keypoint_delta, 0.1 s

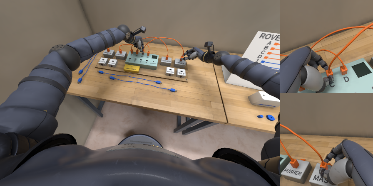R 300 456 560, -68 70 23, 24 -9 97, 3, tips 16 35 124, 16 60 125, 7 45 63, -10 43 56, -22 42 51. L 20 451 629, 39 92 -5, -18 2 -98, 3, tips 16 -34 124, 16 -60 125, 6 -45 63, -10 -43 56, -22 -42 51. Base. Camera 1298, 0 86 51, 100 0 0

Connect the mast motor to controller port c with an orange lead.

R499503501502500502499501494t500514495i502485495m500500500r500500499l500500500 L504501500490504507488505498t500489497i501510497m500500500r500500500l500500500 B500500500
